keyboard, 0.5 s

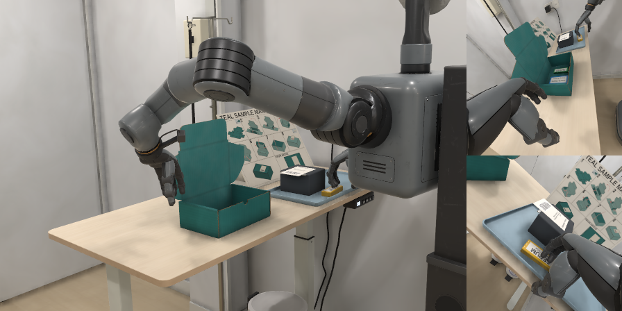R 361 470 1692, 4 100 -5, -82 6 56, 51, tips 16 12 124, 27 80 124, 6 80 124, -16 81 121. L -156 354 1226, 18 98 -2, -7 0 -100, 70, tips 17 -3 124, 28 -90 125, 6 -90 125, -16 -90 121. Base. Camera 1392, -1 21 98, 100 3 0

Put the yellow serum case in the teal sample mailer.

R> d19 f1 w45 index 0 0 1 middle 0 1 0
